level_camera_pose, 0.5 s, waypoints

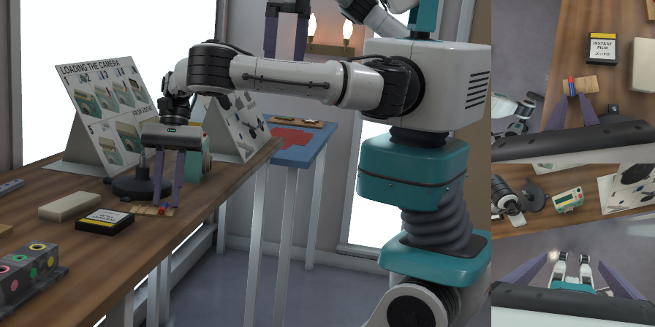R 101 119 1443, 0 100 0, 55 0 83, 128. L -141 412 1233, -1 91 -42, -100 0 3, 29. Base. Camera 430, 2 25 97, 100 -8 0
R525530611500600500555500583128 L465603558499591458400500503029 B500500500

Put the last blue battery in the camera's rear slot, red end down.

L465603558498590458400499504019 B499500500
